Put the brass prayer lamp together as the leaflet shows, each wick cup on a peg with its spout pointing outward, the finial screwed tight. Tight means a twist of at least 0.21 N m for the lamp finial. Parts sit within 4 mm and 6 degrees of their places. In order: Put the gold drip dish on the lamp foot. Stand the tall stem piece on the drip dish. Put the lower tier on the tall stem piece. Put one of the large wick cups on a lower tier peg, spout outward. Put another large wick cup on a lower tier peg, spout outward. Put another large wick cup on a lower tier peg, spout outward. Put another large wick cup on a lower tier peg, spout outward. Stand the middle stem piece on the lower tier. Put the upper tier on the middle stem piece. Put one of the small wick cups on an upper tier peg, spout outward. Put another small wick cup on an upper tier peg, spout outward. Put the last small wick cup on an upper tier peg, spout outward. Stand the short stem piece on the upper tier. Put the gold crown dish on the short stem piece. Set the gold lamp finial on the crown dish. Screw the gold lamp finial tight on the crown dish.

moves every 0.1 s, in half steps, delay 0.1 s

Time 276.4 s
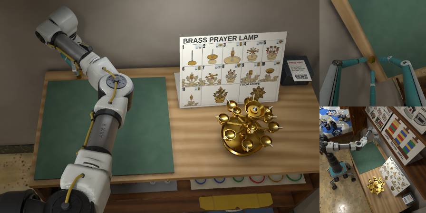C557 R417774475497599514421506439046t500470699i525515700m475515700e469700387

hold
hold
R495510504
R492524512
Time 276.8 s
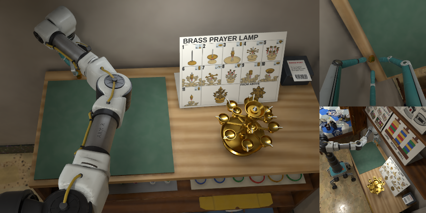C557 R416774475497599514421506439046t500470699i525515700m475515700e469700387

R488542517
R488554520
R491560515
R495560507t500503500i498498500m503498500
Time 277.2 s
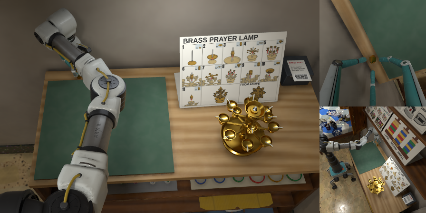C557 R415780478497599513421506439046t500470699i525515700m475515700e463702388

R498550501t500508500i493496500m507496500
R497534497i495497500m506497500
R499516498t500505499i493496498m507496498
Rt500501500i498499500m502499500
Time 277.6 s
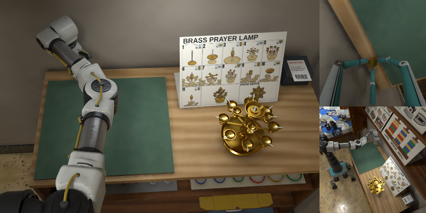C557 R415789479497599513421506439033t500477699i520511700m480511700e459706387

Rt500501500m501499500
Rt500507498i492495498m507496498
Rt500511497i488493496m512493496
Rt500508498i490494497m509495497
R497492497t500508498i489493496m510494497
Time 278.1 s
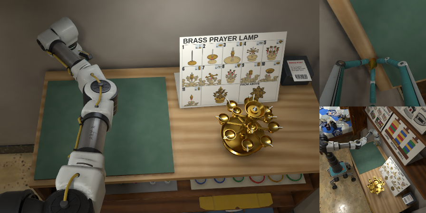C557 R415790479497599514421506439025t500481699i517510699m484509699e458706387

R497486497t500510497i487492495m512492496
R497472497t500511497i485491495m513492495
R499458496
R499454496
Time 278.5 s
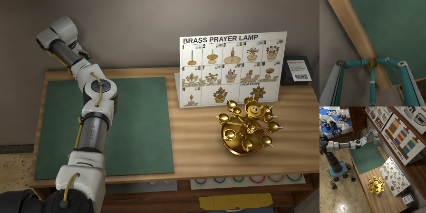C557 R414788479497599514421506439025t500481699i516510699m484509699e459706387

R499456496t500512497m514491495
R499468496t500514496i483489493m517490494
Rt500515495i480488492m519489492
Rt500516495i479487492m520488492
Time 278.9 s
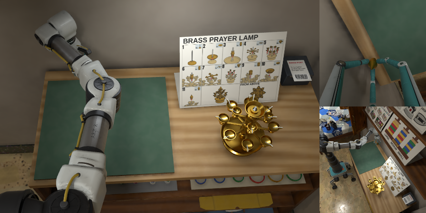C557 R415782479497599514421506439024t500481699i516510699m485509699e461703388

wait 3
R497496497
R495496497
hold
hold
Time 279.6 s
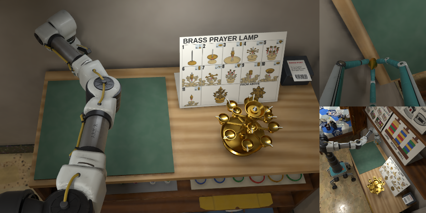C557 R414782479497599514421506439024t500481698i516510699m485509698e461703388

hold
hold
R512490490
R532484482
R567474469e592492490
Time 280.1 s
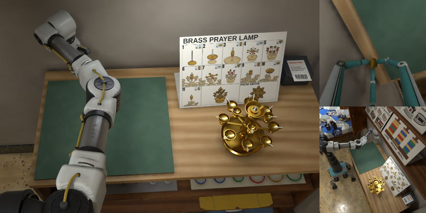C557 R415781479497599514421506439024t500481698i516510699m485509698e461703388

R597464455e624488482
R618456445e644484471
R629452439e645482462
R630450438497498500500
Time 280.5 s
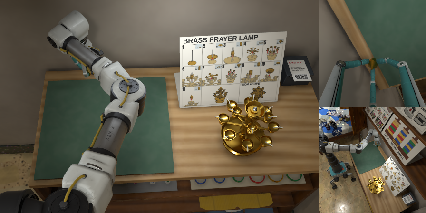C557 R430777473497599514421507439024t500481698i516510699m485509698e479702385

R632448437
R632448437
R632448437
R632450437
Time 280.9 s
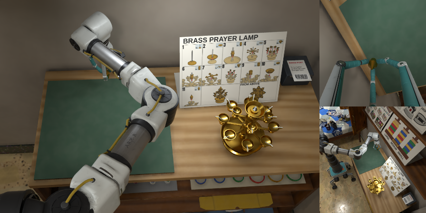C557 R451769463497599514421506438024t500481698i516510699m485509698e501699377

R630450438
R631450440
R631450440e588470424
R631450440497500500500
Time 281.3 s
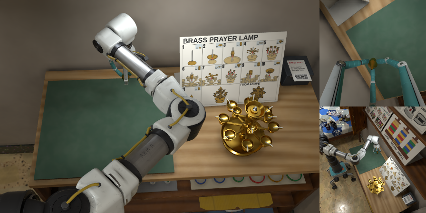C557 R472762454497599514422506438024t500481698i516510699m485509698e518696365

R632448437i480486491
R632450437
R630450438
R631450440499500498500
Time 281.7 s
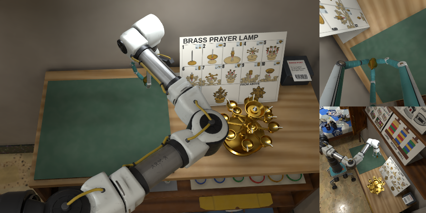C557 R493755445497599513422506438024t500481698i516510699m485509698e531691353

R630450438
R630448438
R630448438499500498500
R632448437
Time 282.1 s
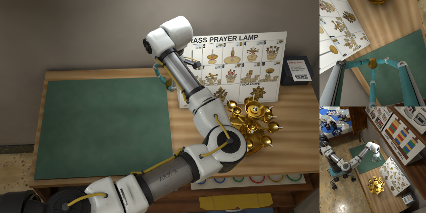C557 R514747435497599512422506438024t500481698i516510699m485509698e540688340

R633450438
R630450438
R630450438499500498500
R630450438
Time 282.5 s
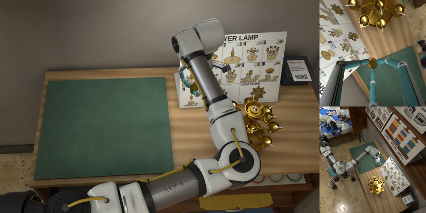C557 R536740426498599512422506438024t500481698i516510699m485509698e545685328

R630450438
R630448438m519487492
R630448438
R629450439
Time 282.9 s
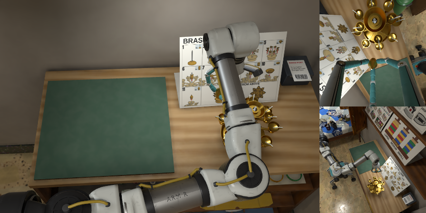C557 R557733417498599512422505438024t500481698i516510699m485509698e548683320

R624454440
R606464447499500498500
R586474456
R559486468
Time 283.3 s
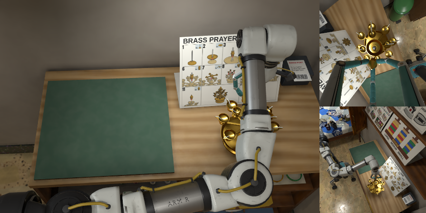C557 R578726408498599511422505438024t500481698i516510699m485509698e549682316

R539496478
R520502486
R509506492
hold
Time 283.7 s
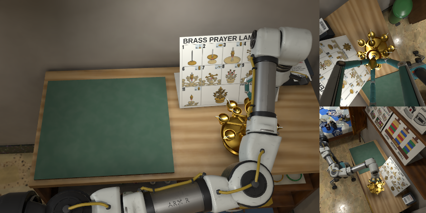C557 R583726405498599511422505438024t500481698i516510699m485509698e549681315

hold
hold
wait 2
Rm519486492
hold
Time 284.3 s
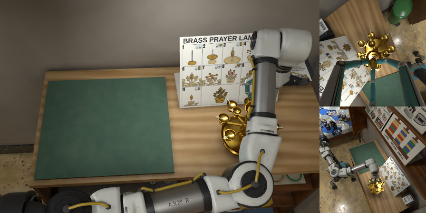C557 R583727405498599511422506438024t500481698i516510699m485509698e549682315

R493494498
hold
hold
hold
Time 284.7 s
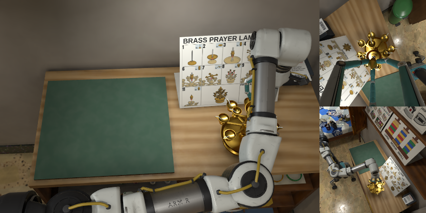C557 R583727405498599511422506438024t500481699i516509699m485509698e549682315

R497496497
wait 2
R500502497501500502500
R500508497
R500512497503502500500
R499514496
R497514497
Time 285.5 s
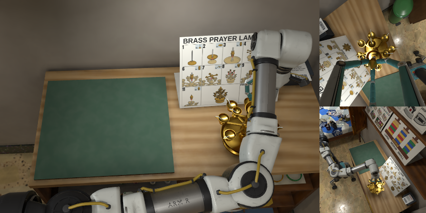C557 R584729406498599512422505438024t500481699i516509699m485509698e549682315

R497514497
R497512497
R497512497
Rt500516495i482487493
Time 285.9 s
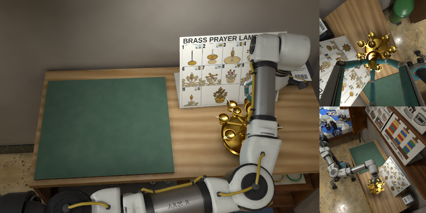C557 R584731406498599513421506439024t500481699i515509698m484508698e549682313

hold
hold
hold
hold
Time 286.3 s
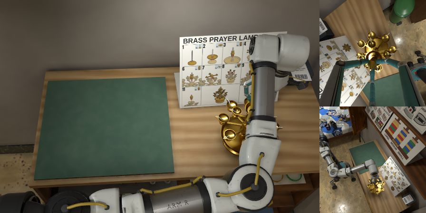C557 R583731406498599513421507439024t500480699i515509698m484508698e549682313

R500504500
R500500503498500501500
R497498503
hold
R493500498t500517495i483486493m520488492
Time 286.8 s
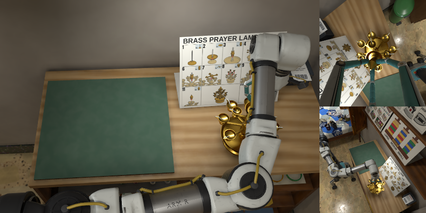C557 R584731406498599512421506439024t500480699i515509698m484508698e549682315

hold
R493500495
R493500495
R493500495
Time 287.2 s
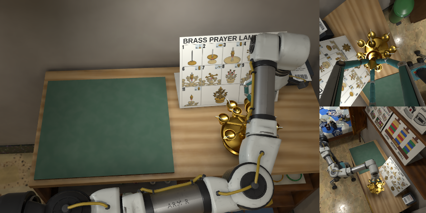C557 R583731406498599512421506439024t500480699i515508698m484508698e549682314

hold
hold
R495500494
R497500493
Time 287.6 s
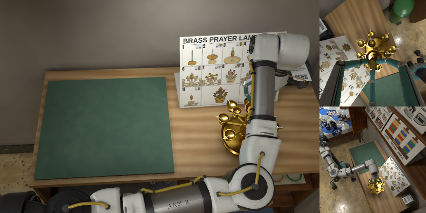C557 R583730406498599512421506439024t500480699i516508698m485508698e549682314

R498500491
hold
R501500492
R502500493
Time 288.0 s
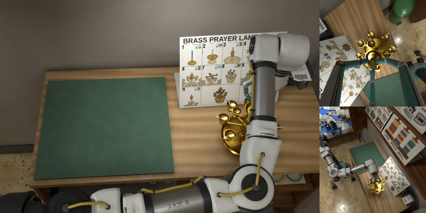C557 R583730405498599513421506439024t500480699i516508698m485508698e549682313

hold
hold
hold
hold
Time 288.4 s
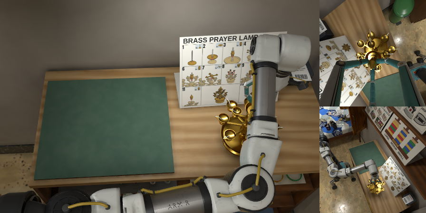C557 R583730405498599513421506439024t500480699i516508698m485508698e550682313

R502500496
R503500497
R504500499
hold
R500496500
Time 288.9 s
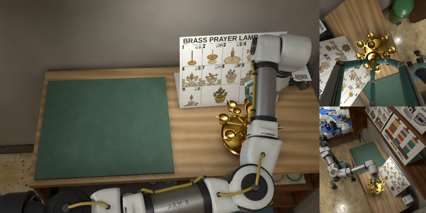C557 R584731405498599512421506439024t500480699i516509698m485508698e549682313

hold
Rm518486492
hold
hold
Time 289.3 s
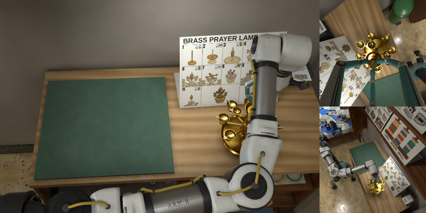C557 R584731405497599512421505439024t500481699i516509699m485509698e549682314

R499498498
R499502498
R499504498
R499506498
hold
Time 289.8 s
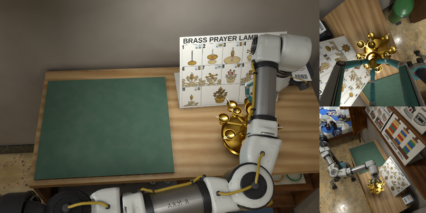C557 R584732405497599512421505439024t500481699i516509699m485508698e549682314

hold
hold
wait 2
Rt500508498i491492497m510492496
Rt500499500i500500501m500500501
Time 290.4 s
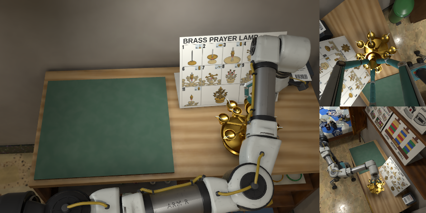C557 R584732405498599512421506439024t500481699i516510699m484509699e549682314

Ri501500500m499500500
Rt500498500i501500500m499500500
R497498500494500499500t500498500i502500499m499500499
R496496501487500497500t500497500i502501499m499500499
R493496503482500497500t500494500i506503500m495503500
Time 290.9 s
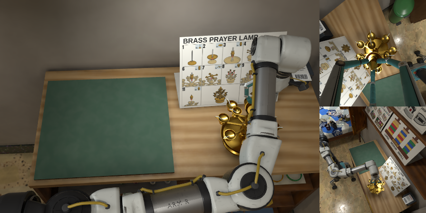C557 R585732405498599512421505439030t500479699i518511699m481511699e549682314

R493496503479500496500m494503500
Rt500496501
R493494498490494498500i502501501m498501501
R495496497496472498500
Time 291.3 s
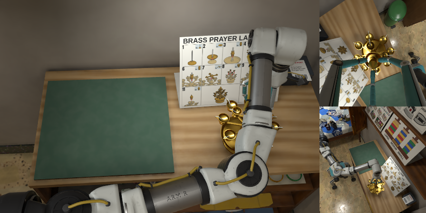C557 R584732406499600502421500438042t500473699i523514699m476514699e547683322

R495496497499448498500
R496496498500450500500
hold
hold
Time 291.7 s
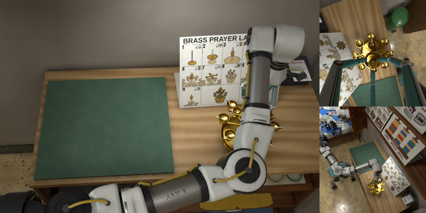C557 R584732406500600500435500424044t500472700i524514700m475514700e547683323

Rt500503500i497498500m503498500
Rt500509500i492495500m508495500
Rt500503499i497498499m504498499
Rt500508498i490494497m511494497
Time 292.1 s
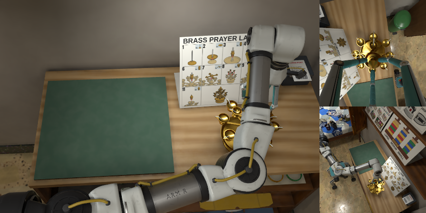C557 R584732406499600500439500421036t500476700i521512700m478512700e547683323

Rt500504500i497498500m503498500
Rt500504500i494497499m505497499
Rt500509497i486492495m513493495
Rt500511496i485491494m515492494
hold
R496498495
